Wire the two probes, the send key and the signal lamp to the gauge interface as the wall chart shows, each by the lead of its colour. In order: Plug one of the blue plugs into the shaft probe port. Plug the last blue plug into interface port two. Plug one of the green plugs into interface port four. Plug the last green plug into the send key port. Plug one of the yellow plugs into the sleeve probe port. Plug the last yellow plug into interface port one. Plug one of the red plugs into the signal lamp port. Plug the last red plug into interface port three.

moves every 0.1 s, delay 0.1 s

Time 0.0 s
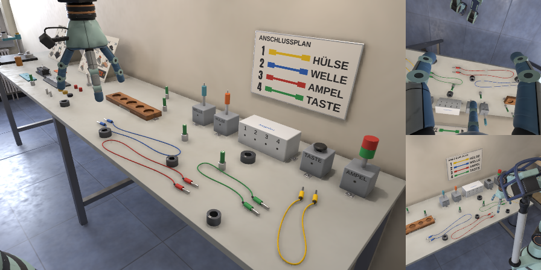C528 R431554414500600500459500591142t500418647i571541647m429541647e400484334

hold
B500501500
B501503500
B502507500
B502511500
B503514500
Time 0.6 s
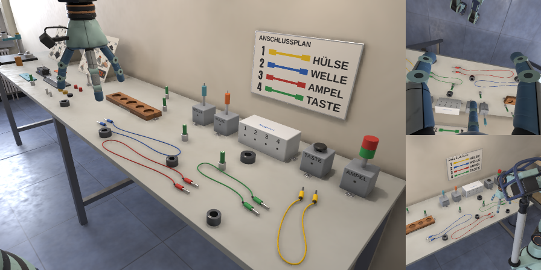C528 R431554416500600500459500591142t500418647i571541647m429541647e399484337

B504517500
B505520500
B505523500
B506526500
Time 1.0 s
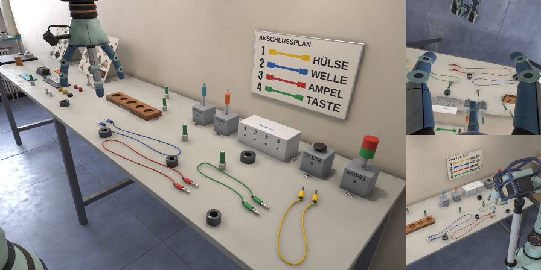C528 R429554424500600500459500591142t500418647i571541647m429541647e397484345

B507529500
B507531500
B507533499
B508535499
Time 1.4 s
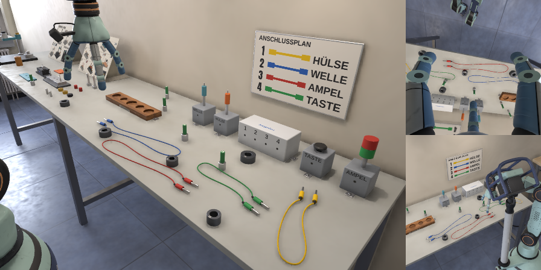C528 R427554437500600500459500591142t500418647i571541647m429541647e394484359

B508536500
B508536500
B509538500
B509538500
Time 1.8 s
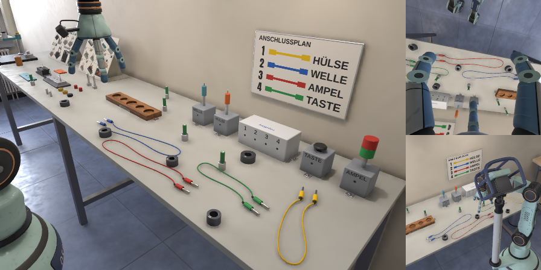C528 R423554454500600500459500591142t500418647i571541647m429541647e391484375

B509539500
B508538500
B508537500
B508536500
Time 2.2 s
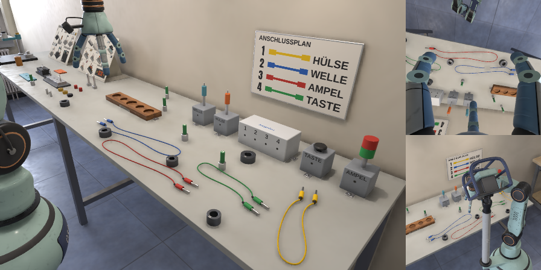C528 R420554471500600500459500591142t500418647i571541647m429541647e388484392

B508536499
B508535499
B508533500
B507531500
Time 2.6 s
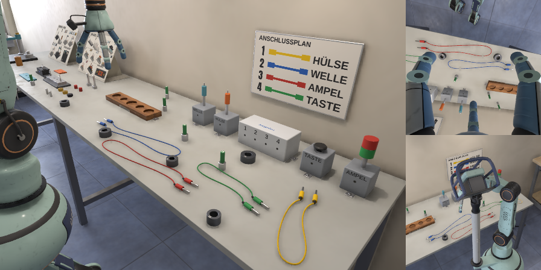C528 R417554485500600500459500591142t500418647i571541647m429541647e385484404

B507529500
B506526500
B505523500
B504520500
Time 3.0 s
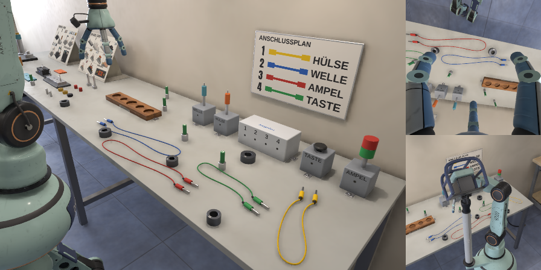C528 R414554499500600500459500591142t500418647i571541647m429541647e382484419

B504517500
B503514500
B503511500
B502507500
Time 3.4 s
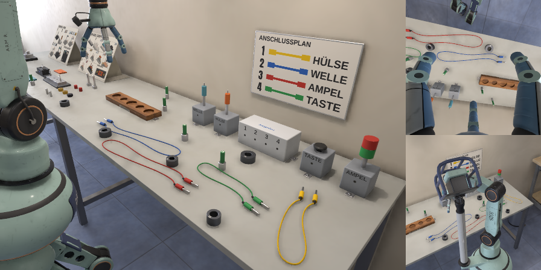C528 R413554506500600500459500591142t500418647i571541647m429541647e381484426

B501504500
hold
hold
hold
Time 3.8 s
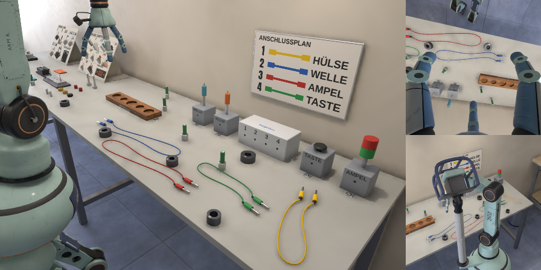C528 R412554508500600500459500591142t500418647i571541647m429541647e381484427

hold
hold
R497509506t500505500i496498500m504498500
R493518512500499500500t500511500i491495500m509495500
R489528517500494500500t500512500i490494500m510494500
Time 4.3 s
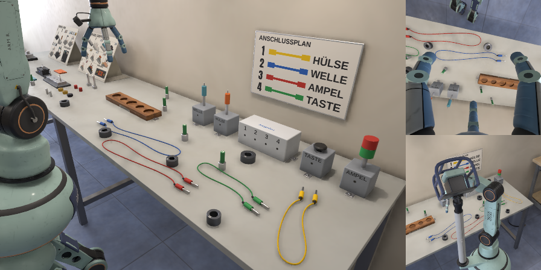C528 R412556509500600500459500591142t500421647i569540647m431540647e381484429

R487535519500487500500t500510500i491495500m509495500
R485537519500478500500t500507500i491495500m509495500
R484536518501471500500t500505500i491495500m509495500
R485533517501468500500t500505500i491495500m509495500
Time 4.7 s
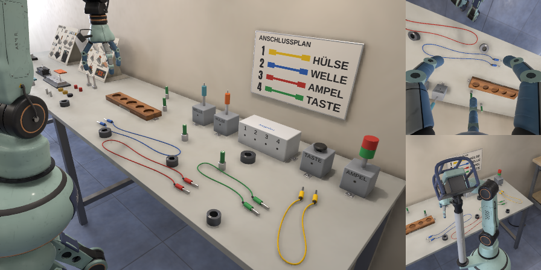C528 R406571518500600499437501578115t500434647i557533647m443533647e384485438

R485531516501466500500t500506500i491495500m509495500
R485530516501466501500t500507500i491495500m509495500
R485530516500467501500t500508500i491494500m509494500
R486530516500467500500t500508500i490494500m510494500
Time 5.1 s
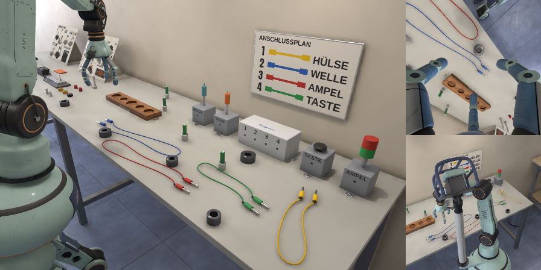C528 R399586525500600500407500536094t500441647i546527647m454527647e386487449

R486529516501467500500t500508500i490494500m510494500
R489522512501474500500t500508500i490494500m510494500
R495510506501487500500t500508500i489494500m511494500
Rt500511500i489494500m511494500
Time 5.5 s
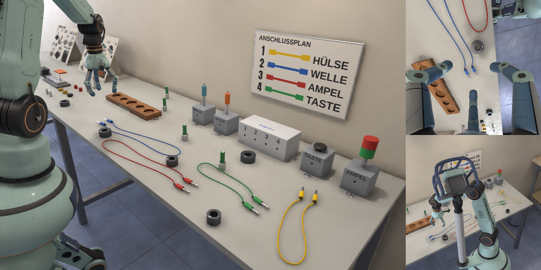C528 R395596531500600500400500497073t500450647i536521647m464521647e386489456

R500500499t500512499i489494499m511494499
Rt500512499i490494499m510494499
Rt500513500i495497500m505497500
Rt500512500i496498500m504498500
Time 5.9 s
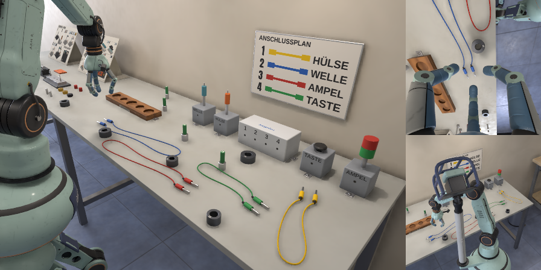C528 R394597531500600500400500494042t500465646i523513646m477513646e386489457

Rt500505500i499500500m501500500
Rt500506498i488493496m512493496
R500501501t500504500i499499500m501499500
R499507506t500509498i490494496m510494496
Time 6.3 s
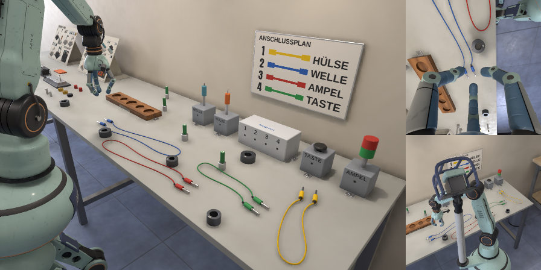C528 R394597531500600500400500494027t500474646i517510645m483510645e386489457

R498514512500499500500t500501501i505503502m495503502
R497523518500493500500
R497530522499484500500
R496532524500476500500
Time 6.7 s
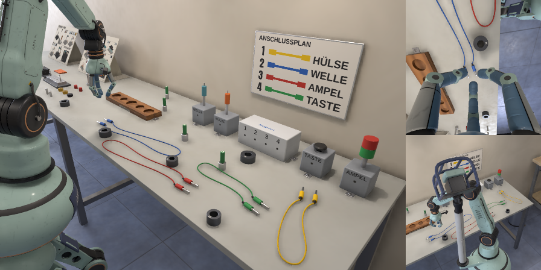C528 R394603536500600500401500489025t500478646i517510646m483510646e387492464

R496533524501471500500
R494532523501468500500
R492531523500468500500
R486527516500471500500
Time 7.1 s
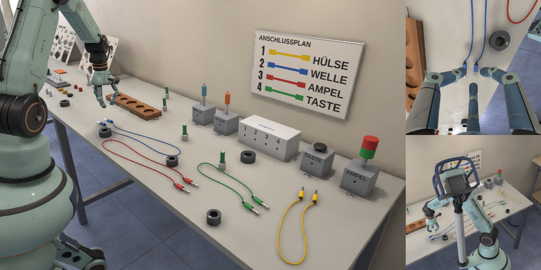C528 R392617547500600499414500449031t500477647i520512647m480512647e388501479

R481522507501475500500
R481516497501484500500
R484513492501493500500
R491510493
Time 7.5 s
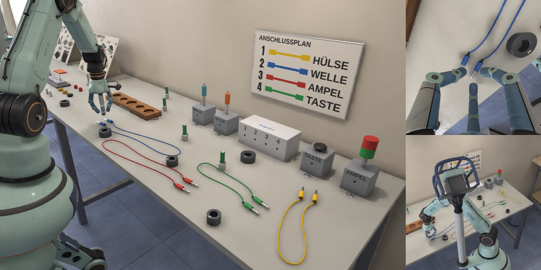C528 R385627551500600499438499422031t500477647i520512647m480512647e385506486

R497508497
R500505499
hold
R500500500
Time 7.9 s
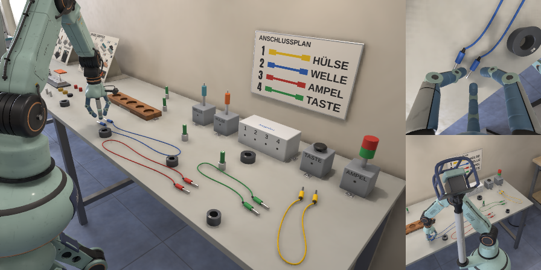C528 R383631549500600500439500421031t500477647i520512647m480512647e384507487

R500500500500499500500
hold
hold
hold
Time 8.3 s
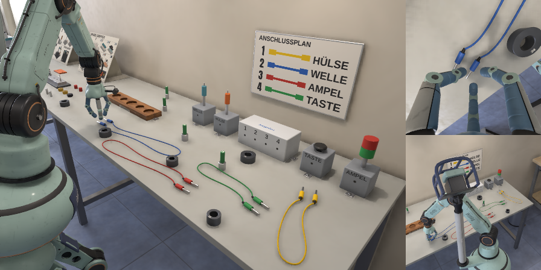C528 R383631549500600500440500420031t500477647i520512647m480512647e384507487

R501502499
R501504499500501500500
R501505498
R502505498
R502505498
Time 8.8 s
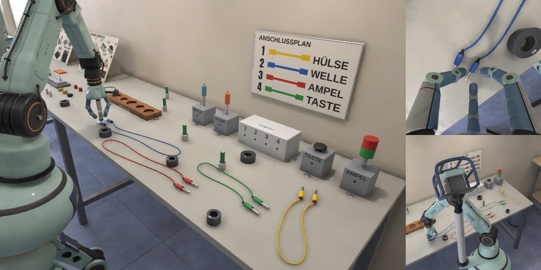C528 R383632548500600500439500421031t500477647i520512647m480512647e385507488

R502505498500501500500
R502505499
R502505499
R502505498
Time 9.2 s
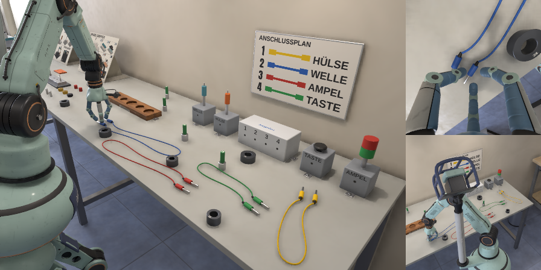C528 R384635547500600500438500421031t500477647i520512647m480512647e385508489

R502505498
R501505499
R500505499
R500506500
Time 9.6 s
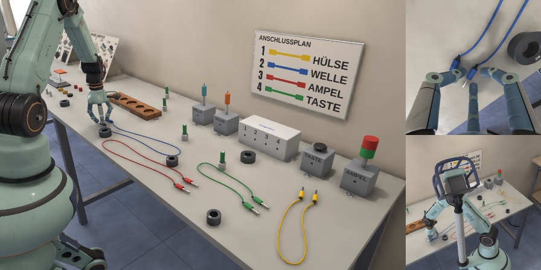C528 R384637547500600500438500421031t500477647i520512647m480512647e386509490

R500506500
R500506500
R500505500
R500506500
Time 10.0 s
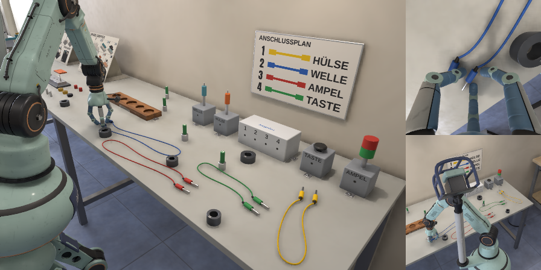C528 R384640547500600500438500421031t500477647i520512647m480512647e386510491

R500506500
R500500500
hold
hold
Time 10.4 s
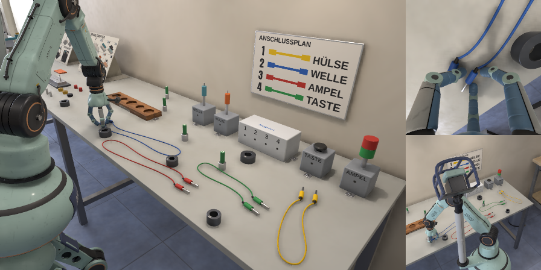C528 R384640547500600500438500421031t500477646i520512647m480512647e386510491

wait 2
Ri499500500m501500500
Rt500505500i495497500m505497500
R500502498
R500503498t500505500i495497500m505497500
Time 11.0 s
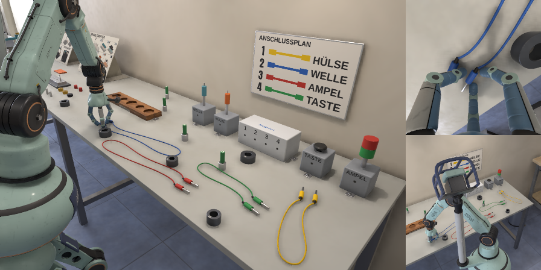C528 R384640547500600500438500421027t500479647i518511647m481511647e386510491

R500504499500501500500t500505500i495497500m505498500
Rt500505500i495498500m505498500
R500505500t500499500i495498500m501500500
Rt500509496i488493494m511493494
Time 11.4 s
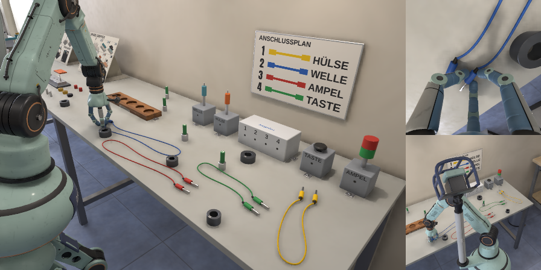C528 R384640546500600500438500422018t500483647i514508647m486509647e386510491

Rt500520489i476486483m523486483
R500505500t500529481i468481471m532481472
Ri470480473m527483476
Rt500528483i472481475m523483479
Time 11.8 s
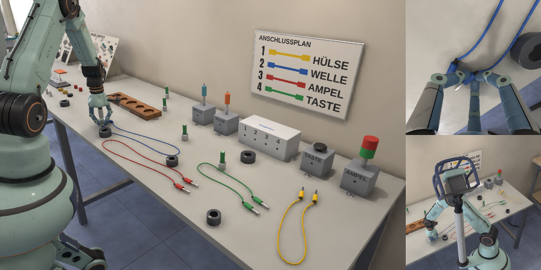C528 R385640546501600500438501422007t500484645i507508644m495507642e386510491

hold
Ri473480475
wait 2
R499499499
R499494500
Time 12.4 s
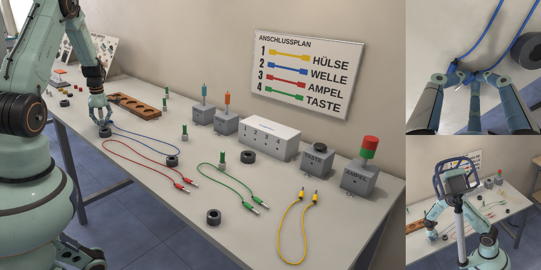C528 R385640546500600500438501422007t500485645i507508644m496507642e386510491

R499489501t500525485i475481478m520483482
R500486500t500519490i482485486m514487489
R502480500501501500500
R507474499500503500500i481485485
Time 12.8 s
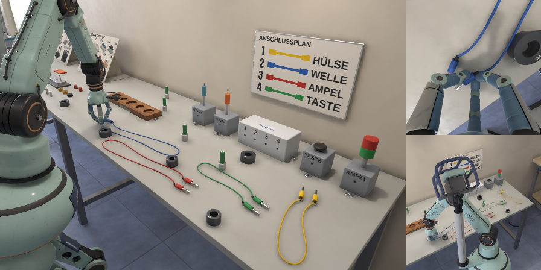C528 R384635546500600500437500422007t500485645i508509644m496507642e386507487

R522475496500508500500
R536481494500513501500
R546489493500520501500
R552495493500526500500
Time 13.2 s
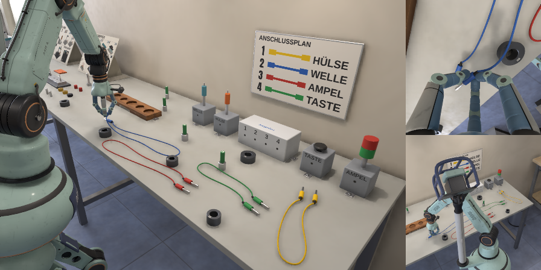C528 R396626544499600501426500433007t500484646i508508644m496507642e391503480

R554498495500528500500
R553498496501528500500t500523487i478483481m517485485
R553498496501529499500t500525485i475482478m520484482
R553498495500529499500t500527483i473480475m523482479
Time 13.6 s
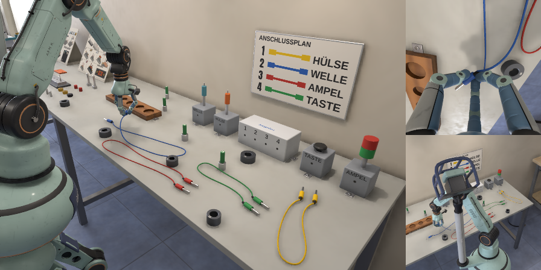C528 R419624541499600502405500470007t500485646i507508644m496507642e401504478

R553498496500528499500
R552498497501528499500t500527483
R553498496501528499500t500525485i475482478m521484481
R555499495501528499500t500526484i474481477m521483480
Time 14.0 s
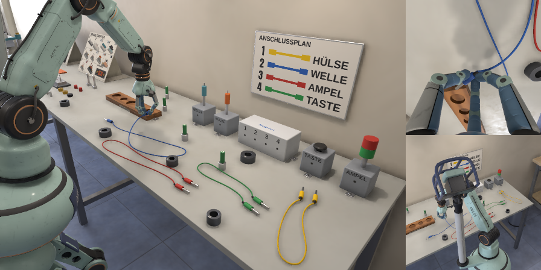C528 R443623539501600503401500513007t500485645i507508644m496507642e410508477

R554501495500528499500t500527483i473480475m523482478
R552503495500526499500t500525485i475482478m521484481
R548507495501520499500t500526484i474481477m521483480
R541509497501512499500t500527483i473481475m523482478
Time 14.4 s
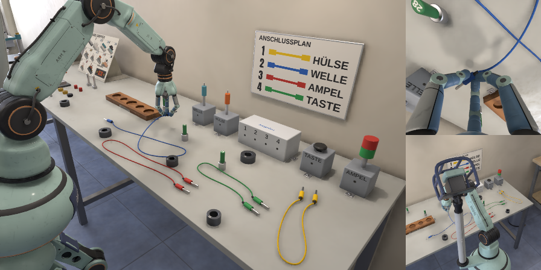C528 R463624536502600503412500548007t500485646i507508644m496507642e418513477

R530512502500506499500
R518514508
R510511509t500525485i475482478m521484481
R506507506t500523487i478483481m518485484
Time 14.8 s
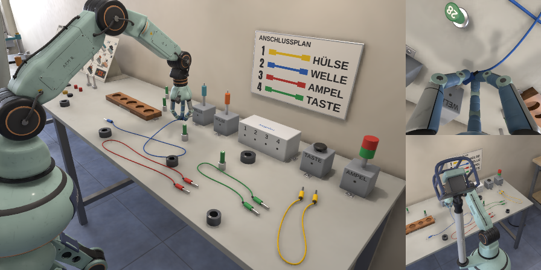C528 R477629536503600503419501558007t500485645i507508644m496507642e426522479

Rt500520489i481485485m514487488
hold
hold
hold
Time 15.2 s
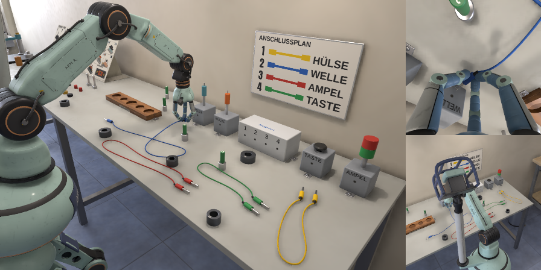C528 R479631538503600503418501558007t500484646i507508644m496507642e427524480

R500500501
R501500503501498499500
R502501505501496499500
R502501505501496499500
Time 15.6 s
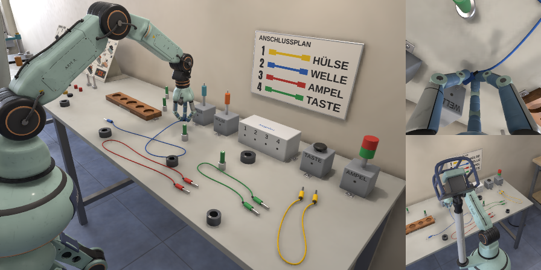C528 R479631539504600504417501556007t500484646i507508644m496507642e427524481

R503500504
R504500503
R504500503
R505500504
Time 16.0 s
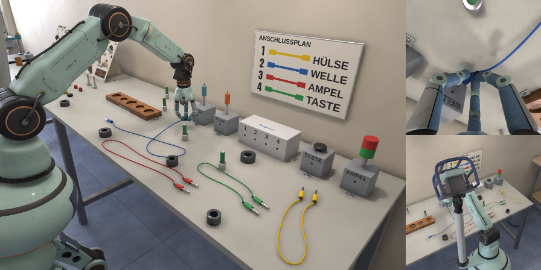C528 R481631540505600504416502554007t500484646i507508644m496507642e427525481

R505500504
R504501503
R504501503
R504501504
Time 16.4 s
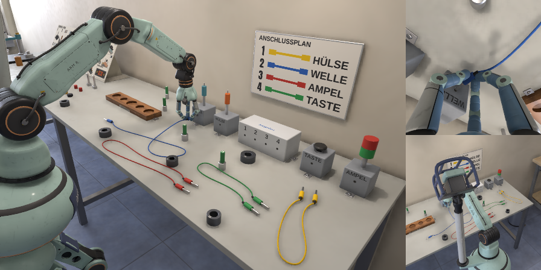C528 R483631542504600504416501554007t500484646i507508644m496507642e428528482

R504500504
R504500504
R504500504
hold
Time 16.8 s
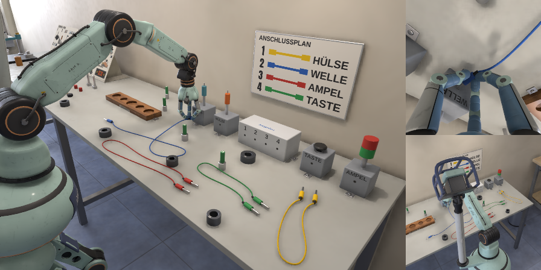C528 R485631544504600504416501554007t500485646i508508644m496507642e429530484

hold
R502500502503499497500t500523487i478484481m517485484
R503500504505499494500t500520490i481485485m514487488
R505499506507500493500t500522487i478483481m517485485
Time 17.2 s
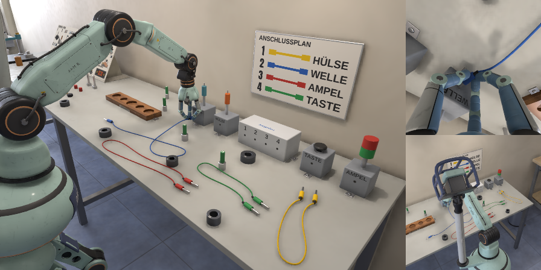C528 R485631544509599508416503553007t500485646i508508644m496507642e428528483

R506500507507500493500t500525485i475482478m520483482
R507500507507500493500t500528482i472480474m523482478
R508500509507500493500
R509501510504500495500
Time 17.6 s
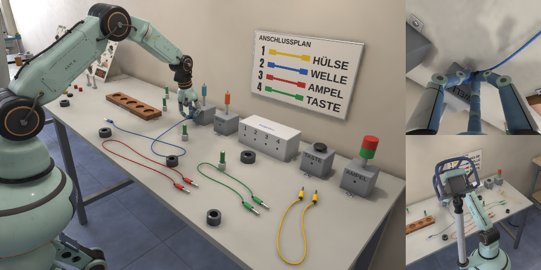C528 R487631546518597516416506554007t500485645i508509644m498507642e427525481

R510501511t500527483
R508501509
hold
R504501506502499499500
